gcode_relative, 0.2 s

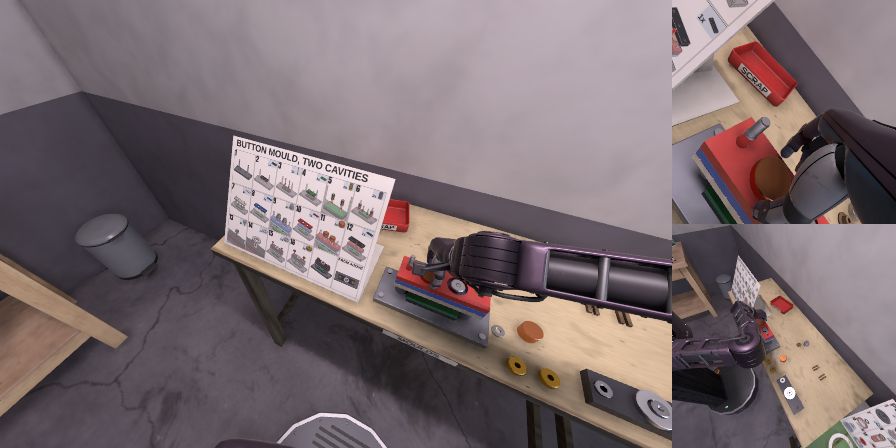R 462 -26 124, 0 0 -100, 96 29 0, 31, tips 13 9 105, 13 69 105, 5 36 62, -8 34 55, -17 33 50. Base. Camera 124 32 558, 63 30 -72, 43 -90 0

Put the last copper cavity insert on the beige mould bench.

G91 G1 X0.6 Y0.1 Z-2.4 A0.0 B0.0 C0.0 S34.1
M100 (thumb) 0.1 1.2 0.0
